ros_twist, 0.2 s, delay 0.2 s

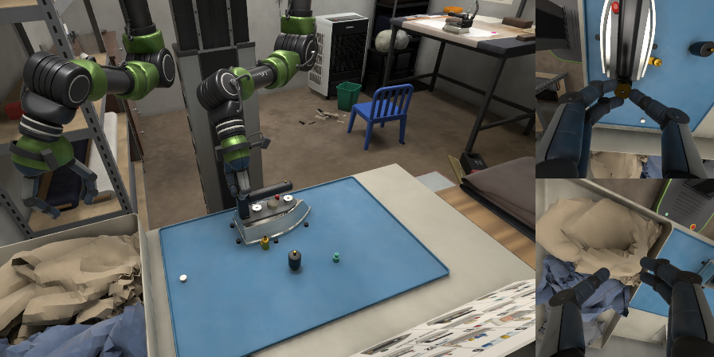R 382 -424 1022, 0 0 -100, -44 90 0, 41, tips 0 -30 145, 12 29 147, -12 29 146. L 382 -85 941, 0 0 -100, 100 4 0, 9, tips 0 14 143, 12 -18 147, -12 -8 144. Base. Camera 975 -220 1419, -76 26 -59, 36 93 -4

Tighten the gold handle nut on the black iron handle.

right_twist: {linear: {x: 0.000, y: 0.000, z: 0.000}, angular: {x: 0.00, y: 0.00, z: 0.00}}
right_gripper: {position: 0.041}
right_thumb: {thumb_x: 0.000, thumb_y: 0.000, thumb_z: 0.000}
right_index: {index_x: 0.000, index_y: 0.000, index_z: 0.000}
right_middle: {middle_x: 0.000, middle_y: 0.000, middle_z: 0.000}
left_twist: {linear: {x: 0.001, y: -0.003, z: 0.001}, angular: {x: 0.00, y: 0.00, z: 0.00}}
left_gripper: {position: 0.009}
left_thumb: {thumb_x: 0.000, thumb_y: 0.093, thumb_z: 0.043}
left_index: {index_x: 0.000, index_y: -0.127, index_z: 0.053}
left_middle: {middle_x: 0.000, middle_y: -0.034, middle_z: 0.013}
cmd_vel: {linear: {x: 0.000, y: 0.000}, angular: {z: 0.00}}
